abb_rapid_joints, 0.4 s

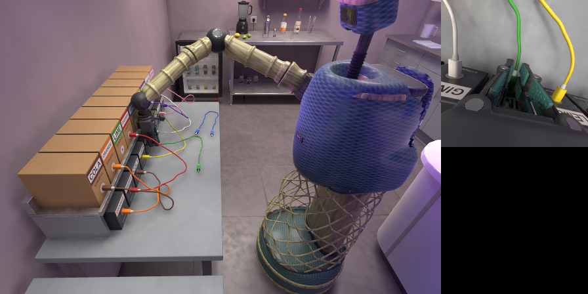R joints 116 30 42 81 -55 -67 40, 859 -242 913, -9 1 -100, 14 99 0, 15. Torso joints 615. Base. Camera 673 779 1637, -12 -78 -61, -99 15 1
MoveAbsJ [116.2,29.8,42.0,80.6,-55.0,-67.2,39.6], vmax, fine, tool0;
g_MoveTo 14.7;
Set_torso [614.9];
Set_base [0.0,0.0,0.0];

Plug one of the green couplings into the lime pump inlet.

MoveAbsJ [116.4,29.8,41.8,80.9,-55.4,-66.9,39.9], vmax, fine, tool0;
g_MoveTo 31.5;
